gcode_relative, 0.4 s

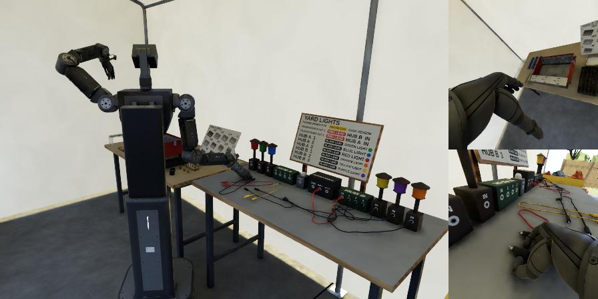R 243 -595 820, 34 -44 -83, -79 -61 0, 15, tips 15 20 91, 14 59 91, 5 36 63, -8 34 55, -18 33 50. L 480 306 1465, 0 0 -100, -100 0 0, 81, tips 13 10 103, 18 -89 104, 3 -90 105, -11 -90 102, -24 -88 86. Base. Camera -1617 -315 1570, 96 -6 -28, -6 -100 0

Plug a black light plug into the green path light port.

T1 G91 G1 X0.0 Y0.0 Z0.0 A0.0 B0.0 C0.0 S6.0
T1 M100 (thumb) 0.0 3.5 0.0
T1 M100 (index) 1.2 -7.5 0.4
